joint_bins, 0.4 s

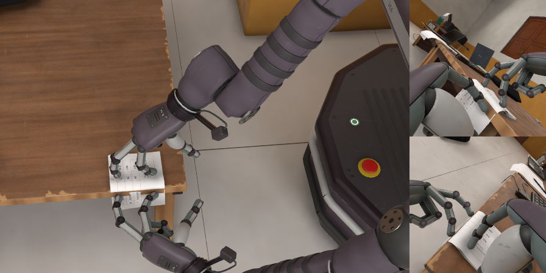R joints -44 83 -30 85 1 -8 24, 664 54 314, -1 0 -100, 97 24 -1, 108, tips 16 -37 131, 21 53 141, 4 121 141, -8 24 71, -22 27 64. L joints 44 108 27 48 -122 -63 94, 664 108 276, 1 -100 -8, -97 1 -25, 109, tips 16 37 131, 22 -53 140, 4 -121 141, -8 -24 71, -21 -27 64. Torso joints 152. Camera 730 756 1400, -13 -57 -81, -99 13 6

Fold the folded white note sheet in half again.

130 132 128 126 128 126 128 241 128 128 128 128 128 128 128 128 128 128 128 128 128 128 128 128 128 128 128 128 128 128 242 128 128 128 127 128 129 128 128 128 128 128 128 128 128 128 128
